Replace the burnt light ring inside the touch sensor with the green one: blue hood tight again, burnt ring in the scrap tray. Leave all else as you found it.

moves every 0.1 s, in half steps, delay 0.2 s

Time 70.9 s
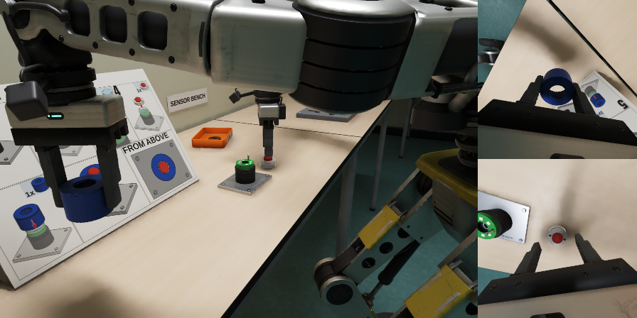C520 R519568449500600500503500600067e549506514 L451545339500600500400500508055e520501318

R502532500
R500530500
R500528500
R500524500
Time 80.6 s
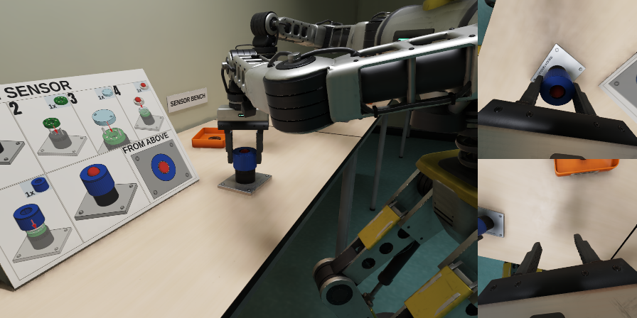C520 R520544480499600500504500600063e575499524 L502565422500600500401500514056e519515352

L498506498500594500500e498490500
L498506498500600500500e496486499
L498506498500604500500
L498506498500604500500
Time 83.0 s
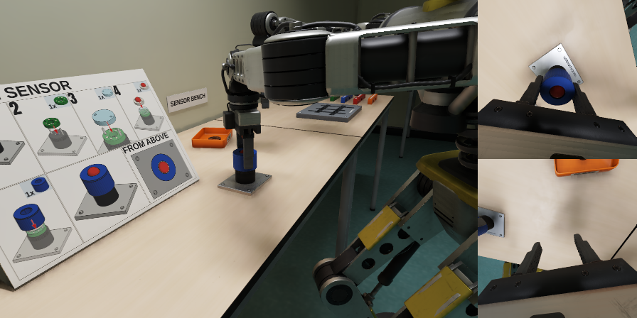C520 R520543480499600500504501600063e575500524 L503566422500600500511500401055e518507352

L498504498500604500500e500494500
L498504498500604500500e500498498
L498504498500596500500e498500498
L498504498500558500500e499498496
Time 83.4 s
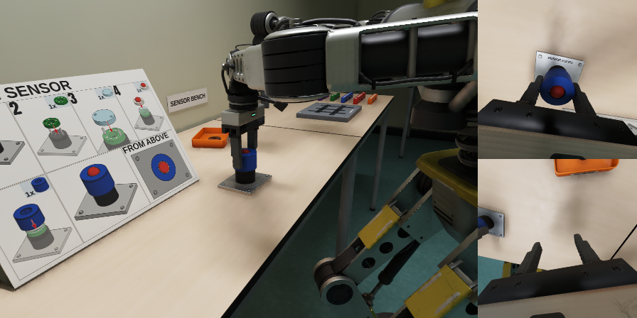C520 R520543480499600500504500600063e575498524 L503566422500600500437500422055e518506352

L498504498500520500500
hold
hold
L500502498500498500514
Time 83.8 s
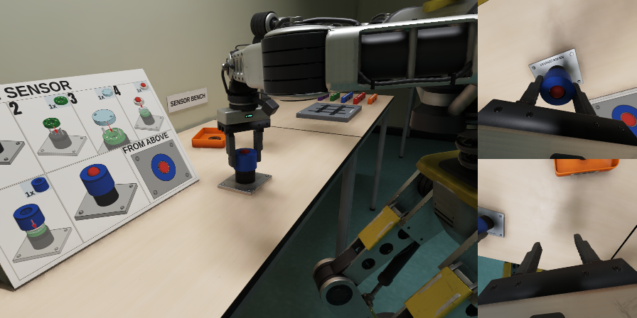C520 R520543480499600499504501600063e575500524 L503566422500600500409500458055e518505352

L500500498500488500513
L500500498500452500500
L500500500500414500500
L500500502500396500500
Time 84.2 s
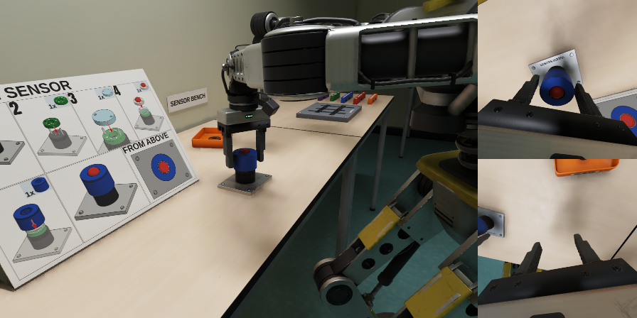C520 R520544480499600500504500600063e575500524 L502566422500600500411500455068e518506352

L500498502500392500500e502500500
L500498500500392500500e500498500
L500502500500392500500
L500502500500392500500
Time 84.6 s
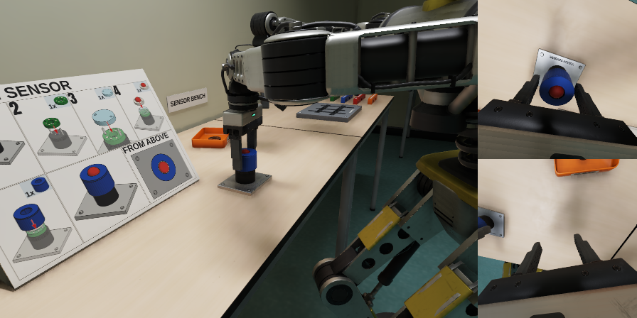C520 R520543480499600500504500600063e575499524 L503566422500600500464500407068e518506352

L500498500500392500500e500500500
L500500500500392500500e500498500
L498500500500392500500e500502500
L500500500500394500500e500506500
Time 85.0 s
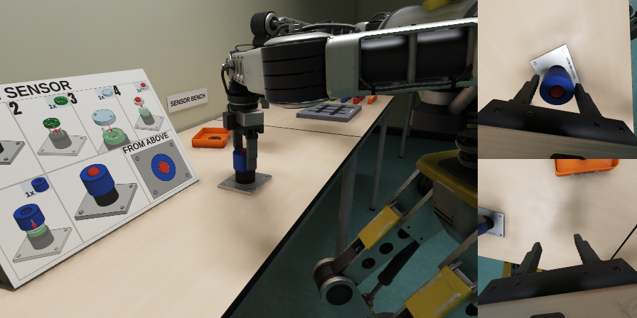C520 R520543480499600500504500600063e575499524 L503566422500600500545500411068e518507352

L500500500500392500500e500504500
L500500500500392500500
L500500500500392500500
L500500500500392500500
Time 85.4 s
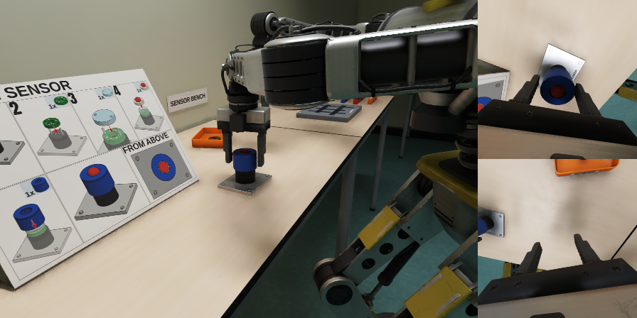C520 R520544480499600500504500600063e575500524 L502566422500600500596500473068e518508352

L500500500500394500500
L502502500500394500500e502502500
L500500500500392500500
L500500500500392500500
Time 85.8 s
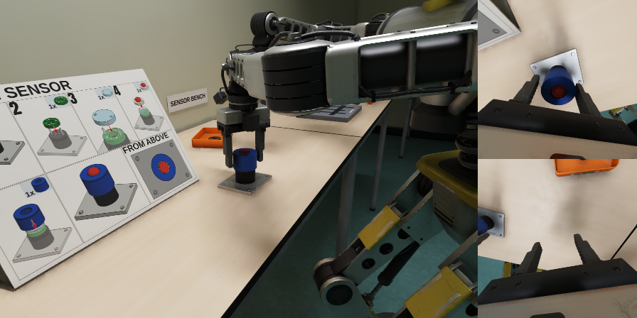C520 R520544480499600500504500600063e575500524 L502566422499600500585501552068e518510352

L500502500500392500500
L500500500500392500500e500504498
L500500500502400500477e498500498
L500500500500434500500
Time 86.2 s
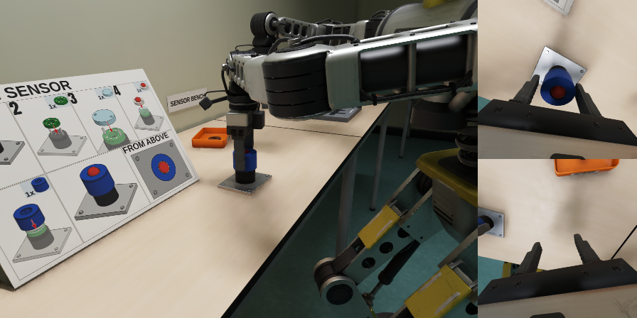C520 R520544480499600500504500600063e576498524 L502566422500600499519501598068e519511352

L500498500500472500500
L500498498500492500500
hold
hold
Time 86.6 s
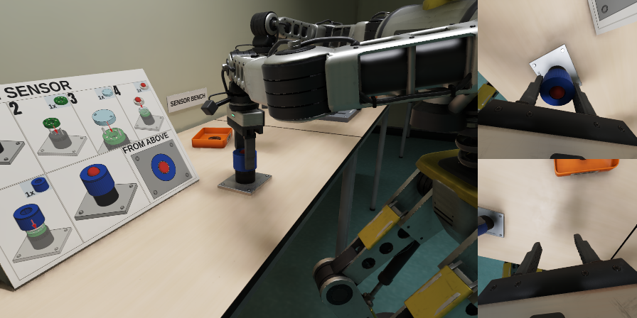C520 R520544480499600500504500600063e576499524 L502566422500600500468500595055e519512352

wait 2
L498498498500544500500
L498498498500586500500
L498498498500600500500
L498498498500602500500
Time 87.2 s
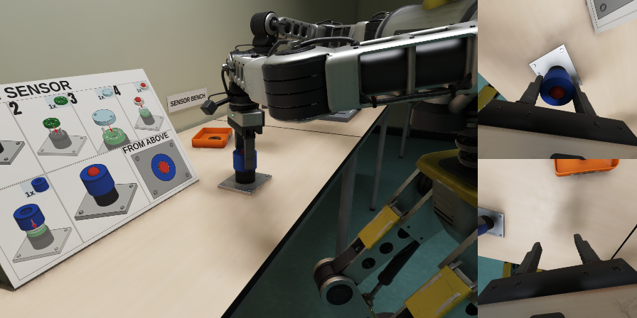C520 R520544480499600500504500600063e575499524 L502566422500600500480500598055e519512352

L498498498500602500500e498488500
L498498498500602500500e498486500
L498498498500602500500e498490500
L498498498500602500500e498492500
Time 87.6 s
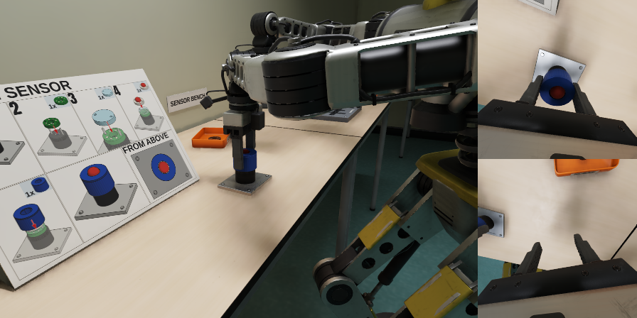C520 R520544480499600500504500600063e575499524 L502566423500600500553500585055e519510352

L498498498500604500500e498494500
L498498498500604500500e500496500
L498498498500602500500e500494498
L498498498500602500500e498490498
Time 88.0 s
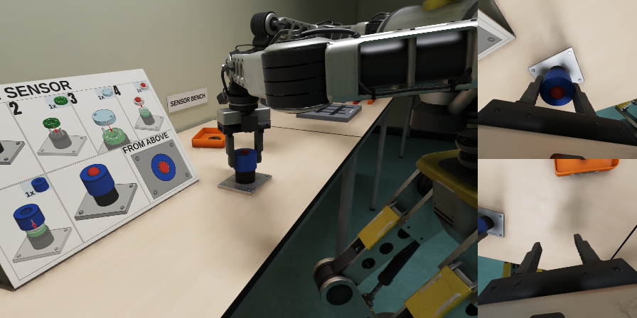C520 R520544480499600499504501600063e575499524 L503566423500600500597500524055e518509352

L498498498500602500500
L498498498500602500500
L498498498500602500500
L498498498500602500500
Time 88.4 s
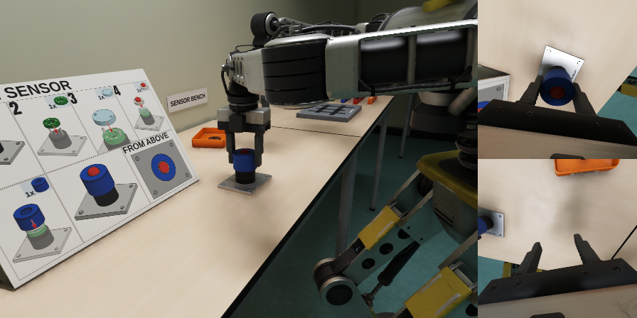C520 R520544480499600499504501600063e575500524 L503566422500600500586500450055e518508352

L498498498500602500500e500492498
L498498498500602500500e500488498
L498498498500602500500e498490498
Re500506500 L498498498500602500500e498496498
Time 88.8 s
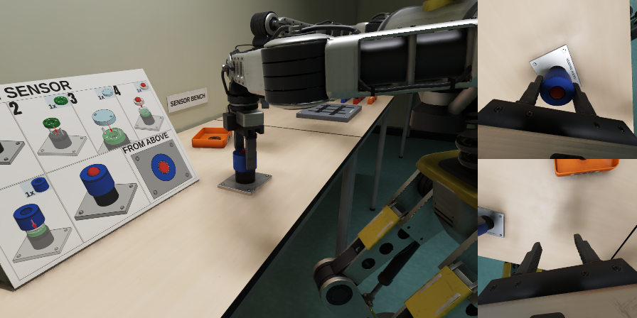C520 R520543480499600500504500600063e575499524 L503566422500600500527500404055e518507352

L498498498500602500500e500500498
L498498498500600500500e500496500
L498498500500600500500e500494500
L498498500500594500500e500496498
